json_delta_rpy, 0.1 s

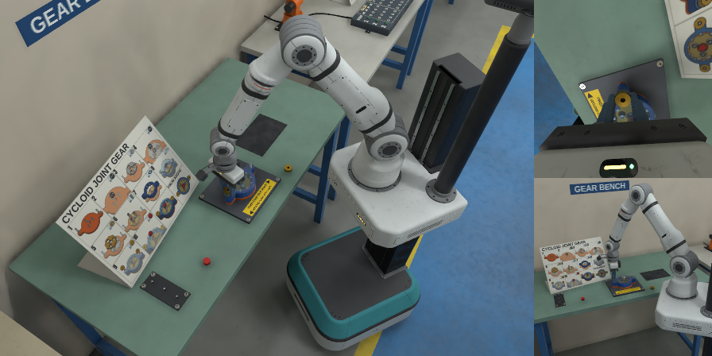R 485 -170 77, 0 0 -100, 39 -92 0, 27. Base. Camera 728 656 1199, -26 -57 -78, -91 42 0

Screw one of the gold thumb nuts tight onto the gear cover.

{"arm": {"position": {"x": 0.8, "y": -0.2, "z": 0.0}, "rotation": {"roll": 0.0, "pitch": 0.0, "yaw": -12.7}, "grip": 0.00}}
